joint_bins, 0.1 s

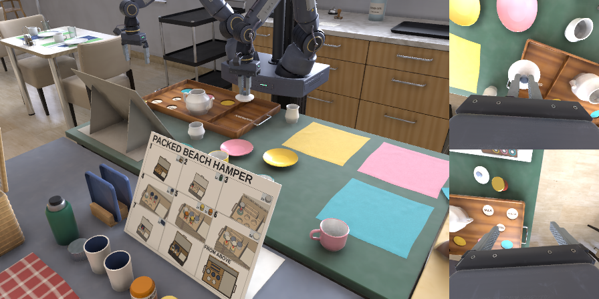R joints 27 26 0 83 -20 63 -29, 461 -458 222, 0 0 -100, 18 -98 0, 110. L joints -30 31 -18 112 -15 44 39, 410 125 179, 0 0 -100, 22 -98 0, 17. Torso joints 575. Base. Camera 1486 924 711, -66 -56 -51, -63 77 -3

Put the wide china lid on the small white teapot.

128 128 128 128 128 128 128 255 121 132 130 124 130 130 136 0 128 128 128 128
